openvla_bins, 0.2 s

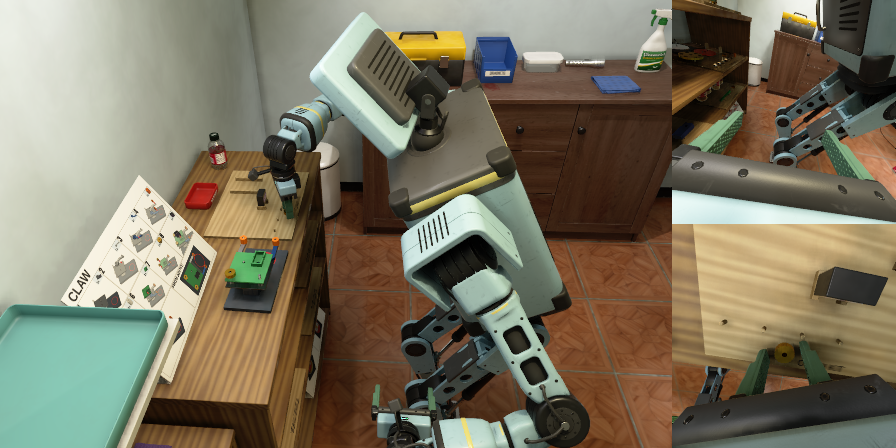R -144 -43 1579, 5 77 63, -30 -59 75, 43. L 157 391 1227, 12 -40 91, 99 3 -12, 110. Base. Camera 1839, -4 -77 -63

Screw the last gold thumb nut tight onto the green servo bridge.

128 129 128 128 128 128 104 128 128 128 128 128 128 255 128 128 128
